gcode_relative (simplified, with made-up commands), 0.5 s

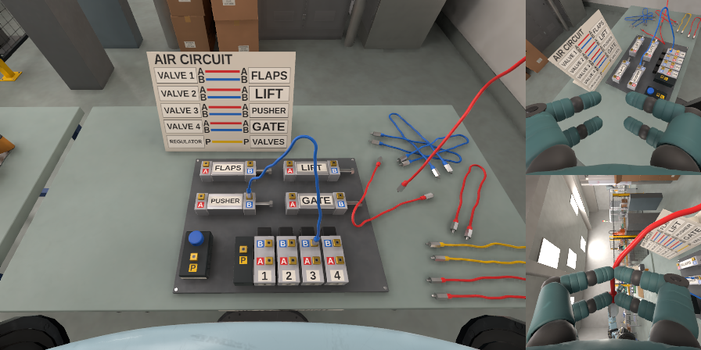R 406 -341 1349, 64 77 0, -1 0 -100, 0, tips 19 -6 109, 19 8 110, -19 9 108, -19 -9 108. L 381 381 1241, 45 -60 -66, -86 -50 -13, 26, tips 19 21 109, 19 -21 109, -19 -21 109, -19 21 109. Base. Head 0 57. Camera 121 0 1478, 54 0 -84, 0 -100 0

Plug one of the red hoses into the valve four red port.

T1 G91 G1 X-3.2 Y-5.5 Z0.0
T2 G91 G1 X0.0 Y0.0 Z0.0 A0.0 B0.0 C0.0 S26.1
